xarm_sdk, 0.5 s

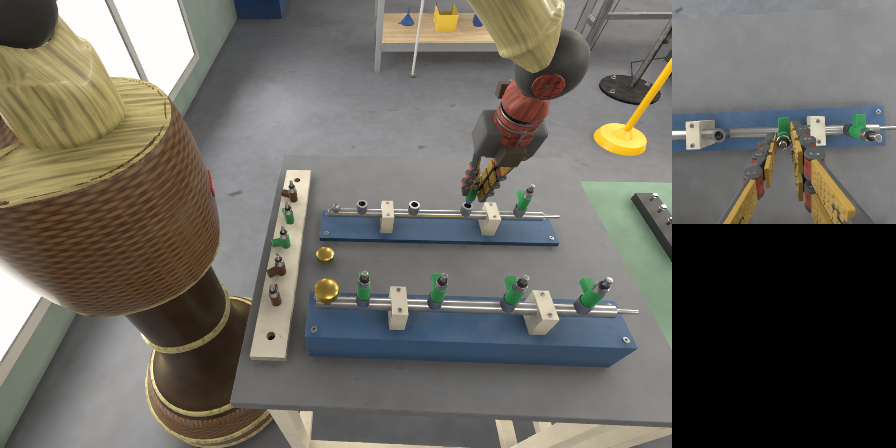R 687 -231 135, 6 22 -97, 93 -36 -3, 17. Base. Camera 286 -631 631, 19 62 -76, 95 -32 -2
arm.set_servo_cartesian([687.3, -231.1, 134.9, -178.4, -13.1, 68.7])
arm.set_gripper_position(109)
base.move(0.0, 0.0, 0.0)

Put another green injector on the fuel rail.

arm.set_servo_cartesian([687.5, -231.5, 126.7, -178.3, -13.1, 68.7])
arm.set_gripper_position(0)
base.move(0.2, -0.1, 0.0)
